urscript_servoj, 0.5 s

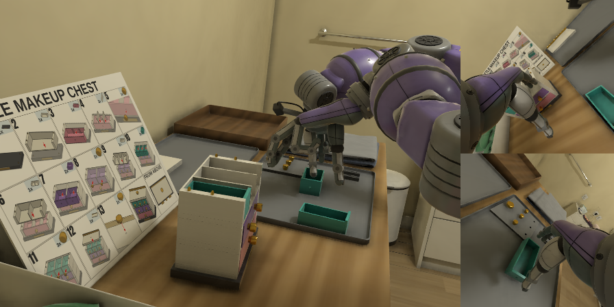R joints 128 30 -110 76 78 -106 129, 567 -257 65, -18 1 -98, 2 -100 -1, 96, tips 15 -12 123, 24 106 124, 6 106 126, -10 41 66. L joints 115 27 -77 110 42 -100 68, 563 50 158, 11 19 -98, -99 4 -10, 96, tips 15 13 123, 24 -106 124, 6 -106 125, -10 -40 66. Torso joints 334. Base. Camera 499 814 426, 24 -92 -32, -95 -28 9
servoj([2.2371, 0.5281, -1.9258, 1.3316, 1.3690, -1.8478, 2.2568]) # right
rq_move(0) # right
set_thumb([0.015, -0.012, 0.123]) # right
set_index([0.024, 0.106, 0.124]) # right
set_middle([0.006, 0.106, 0.126]) # right
set_ring([-0.010, 0.041, 0.066]) # right
servoj([2.0112, 0.4675, -1.3485, 1.9218, 0.7312, -1.7434, 1.1851]) # left
rq_move(0) # left
set_thumb([0.015, 0.013, 0.123]) # left
set_index([0.024, -0.106, 0.124]) # left
set_middle([0.006, -0.106, 0.125]) # left
set_ring([-0.010, -0.040, 0.066]) # left
set_torso([0.334])
set_base([0.000, 0.000, 0.0000])

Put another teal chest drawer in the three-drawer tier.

servoj([2.2461, 0.5313, -1.9227, 1.3377, 1.3708, -1.8543, 2.2571]) # right
set_index([0.024, 0.107, 0.125]) # right
set_ring([-0.010, 0.041, 0.065]) # right
servoj([1.9583, 0.3133, -1.4054, 1.8924, 0.7128, -1.7739, 1.2964]) # left
set_thumb([0.016, 0.012, 0.123]) # left
set_middle([0.006, -0.107, 0.125]) # left
set_torso([0.331])
